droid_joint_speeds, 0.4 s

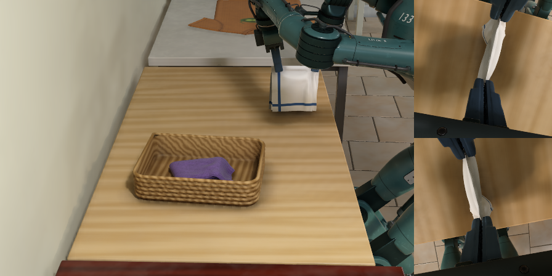R joints 107 19 -86 123 -82 98 -80, 324 -37 137, 21 -11 -97, 6 -99 12, 2. L joints 98 12 -84 82 110 -94 -104, 424 -31 138, -20 -13 -97, -6 99 -12, 2. Torso joints 254. Base. Camera 507 1676 758, 6 -90 -44, -100 -6 -2

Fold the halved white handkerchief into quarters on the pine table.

[0.00, -0.26, -0.11, -0.14, -0.03, 0.06, 0.08, 1.00, -0.10, 0.23, 0.02, 0.22, -0.03, 0.15, -0.04, 1.00, -0.003, 0.000, 0.000, 0.000]
